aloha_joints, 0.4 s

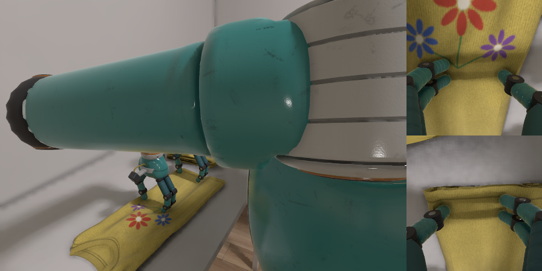R joints 77 58 -89 106 -104 66 70, 422 -195 802, 4 0 -100, -100 4 -4, 65, tips 0 -41 146, 12 41 147, -12 40 147. L joints 87 24 -91 85 -99 69 78, 431 -19 802, 4 0 -100, 100 -5 4, 63, tips 0 40 145, 12 -40 147, -12 -40 147. Torso joints 486. Base. Camera 35 423 1229, 44 -82 -37, -88 -47 -1
[1.521, 0.420, -1.595, 1.485, -1.730, 1.210, 1.370, 0.50, 0.000, 0.040, 0.145, 0.012, -0.040, 0.147, -0.012, -0.040, 0.147, 1.338, 1.004, -1.549, 1.851, -1.815, 1.158, 1.226, 0.51, 0.000, -0.041, 0.146, 0.012, 0.041, 0.147, -0.012, 0.040, 0.147, 0.486, 0.000, 0.000, 0.000]

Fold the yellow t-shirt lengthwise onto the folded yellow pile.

[1.549, 0.441, -1.576, 1.518, -1.708, 1.236, 1.378, 0.50, 0.000, 0.040, 0.145, 0.012, -0.039, 0.147, -0.012, -0.040, 0.147, 1.365, 1.029, -1.530, 1.880, -1.784, 1.187, 1.223, 0.45, 0.000, -0.035, 0.145, 0.012, 0.036, 0.147, -0.012, 0.035, 0.147, 0.486, 0.000, 0.000, 0.000]
